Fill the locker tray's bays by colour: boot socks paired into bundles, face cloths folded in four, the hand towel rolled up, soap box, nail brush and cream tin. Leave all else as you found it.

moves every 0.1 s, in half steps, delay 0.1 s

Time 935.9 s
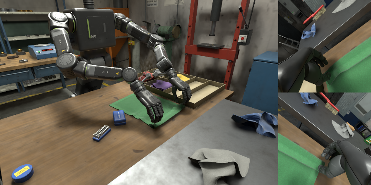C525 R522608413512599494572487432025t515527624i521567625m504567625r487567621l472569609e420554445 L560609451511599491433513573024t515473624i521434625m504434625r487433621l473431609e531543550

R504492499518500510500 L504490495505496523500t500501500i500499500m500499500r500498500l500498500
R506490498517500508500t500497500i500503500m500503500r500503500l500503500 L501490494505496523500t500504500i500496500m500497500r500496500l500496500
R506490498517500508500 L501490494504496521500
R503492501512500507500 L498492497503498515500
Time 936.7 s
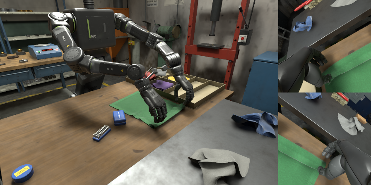C525 R524606413502599513572507431033t515523624i521571625m504571625r487572621l472574609e429548446 L560607450487599497429493570034t515478624i521429625m504429625r487428621l473426609e528540543

R501500502500498500500 L498500501
R504508502500492500500 L499508498500508500500
R508514505499486498500i500499500m500499500r500499500l500499500 L498514497500514500500t500499500i500501500r500501500l500501500
R509518503499484498500 L499518498500516500500
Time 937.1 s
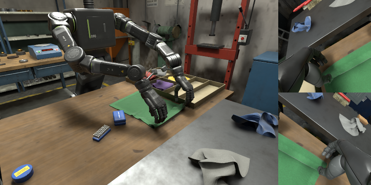C525 R524607413502599513574507433033t515523624i521571625m504571625r487572621l472574609e430548447 L560608449488599497431493572034t515478624i521429625m504429625r487428621l473426609e528540542

R509518503500484500500t500501500i500501500m500499500 L499516498499516498500m500501500
R508514505500484500500t501505499i500499500 L499516498499516498500
R505514504500486500500t501500500i500501500 L499516498500514500500
R502514503t500503500i500498500m500499500 L498514501
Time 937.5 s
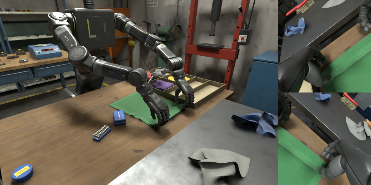C525 R527611413501599513582507443030t515525624i521571625m504570625r487571621l472573609e433547449 L560613448488599499441493580033t515477624i521429625m504430625r487429621l473427609e525541540

R499512503t500506499i500497499m500497499 L496512501
R499512503i500497500 L498512504
R499512503t500497501i500501501m500501500 L498512504
R497512502 L498512504
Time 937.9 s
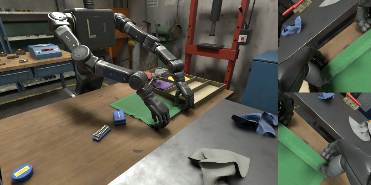C525 R527615414500599513583507445023t515530623i521568625m504568624r487571621l472573609e436547451 L560616448487599500442493581032t515477624i521429625m504430625r487429621l473427609e523543538

R497510502 L497510502
hold
Rt500501500i500498500r500496500l500496500 Lr500503500l500503500
R498500501t500506499i500496499m500499500r500494500l500494500 L499498503t501496499i500503499m500502499r500506500l500506500
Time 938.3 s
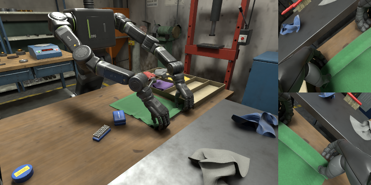C525 R527617414500599513583507445030t515525624i521570626m504570625r487571621l472573609e437547453 L560618448487599500442493581032t514477624i521429625m504430625r487429621l473427609e521543537

R500500500t500503500i500496500m500497500r500497500l500497500 L501500502499500498500t501500500i500501500m500501500r500501500l500501500
R500498500499500498500t500505499i500497499m500499500r500496500l500496500 L503498501t500496500i500504500m500504500r500502500l500502500
R499498498t501514496i499493498m500497499 L502498499m500504501r500503500l500503500
R498498497t503525491i499487496m500494498r500497500l500497500 L502498499i500504500m500505500
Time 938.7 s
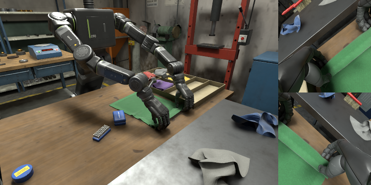C525 R528617414501599513583507445025t515527624i521566625m504568625r487566621l472568609e438547453 L560618448488599499442493581030t515476624i521431625m504432625r487432621l472430609e521543536

R501498497t503527490i499486496m500492498r500498500 L501498497497500499500t500496500i500505500m500505500r500505500l500505500
R502498499499500498500r500498500l500498500 L502498499t500496500m500505499
R503496501i500489497m500495499r500497500l500497500 L501498502t500495500i500505500m500505500r500505500l500505500
R500496500t502516493i500488496m500495499r500497500l500497500 L501498502t500495500i500505500m500504500
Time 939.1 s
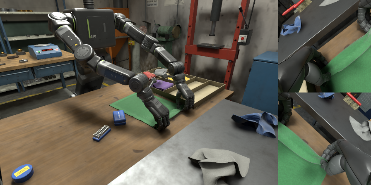C525 R528617413501599512583506445003t517543620i520560624m504563624r487562621l472565609e439546454 L561618447488599498442494581020t515473624i521437625m504439625r487438622l472436609e520543535

R499496498t502517493i500487496r500497500l500497500 L503500501t500494500i500505500m500505500r500505500l500505500
R499496498499500498500t502518492i499486495m501494498r500497500l500497500 L503500501499500498500t500494500i500505500
R499496498i499485495 Lt500493500
Rt502518491m501493498r500498500l500498500 L499500503t501487497i500506498m500503499r500505500l500505500
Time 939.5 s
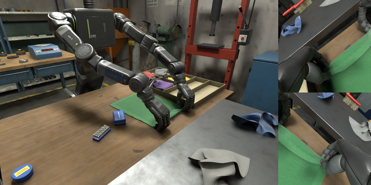C525 R528616412502599512583505445002t517544621i521561624m504562624r487559622l472561609e440546454 L562618447488599498442495581013t515471625i521442626m504443625r487443622l472441609e519542533

Lt502476492i500512496m500506498r500507500l500506500
Rt502519491i500484495r500499500l500499500 Lt502473490i499514495m500508497l500506500
Rm500493497r500499500l500499500 Lt501481493i499511496m500506498
Rt502520490i499484494r500498500l500498500 Lt500485494i499510496
